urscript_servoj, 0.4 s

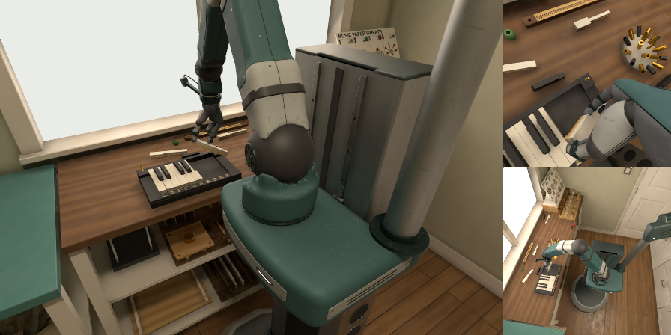R joints 99 29 110 36 66, 24 -475 132, 57 9 -81, -78 -25 -58, 32, tips 15 14 124, 15 77 125, 6 45 63. Torso joints 648. Base. Camera 323 351 574, -43 -73 -54, -86 51 0
servoj([1.7244, 0.5052, 1.9242, 0.6353, 1.1576])
rq_move(171)
set_thumb([0.015, 0.014, 0.124])
set_index([0.015, 0.077, 0.125])
set_middle([0.006, 0.045, 0.063])
set_torso([0.648])
set_base([0.000, 0.000, 0.0000])

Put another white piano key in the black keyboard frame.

servoj([1.7145, 0.4351, 2.0533, 0.4268, 0.7847])
rq_move(211)
set_thumb([0.016, 0.026, 0.123])
set_index([0.016, 0.064, 0.123])
